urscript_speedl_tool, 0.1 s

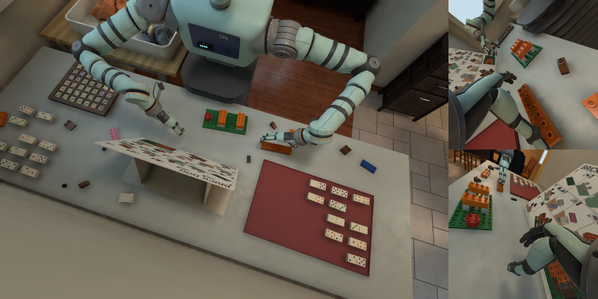R -141 799 436, 23 95 21, 66 1 -75, 46, tips 12 10 104, 18 68 105, 4 69 105. L 275 818 374, 0 100 0, 98 0 -19, 81, tips 13 31 89, 18 -110 89, 3 -111 91. Base. Camera 1597, 6 92 39, 100 -6 0

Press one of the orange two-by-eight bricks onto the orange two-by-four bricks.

speedl(in_tool([0.000, 0.000, 0.000, 0.00, 0.00, 0.00]), a=5) # right
rq_move(109) # right
set_thumb([0.000, 0.000, 0.000]) # right
set_index([0.000, 0.000, 0.000]) # right
set_middle([0.000, 0.000, 0.000]) # right
speedl(in_tool([0.000, 0.000, 0.000, 0.00, 0.00, 0.00]), a=5) # left
rq_move(0) # left
set_thumb([0.000, 0.000, 0.000]) # left
set_index([0.000, 0.000, 0.000]) # left
set_middle([0.000, 0.000, 0.000]) # left
set_base([0.000, 0.000, 0.00])
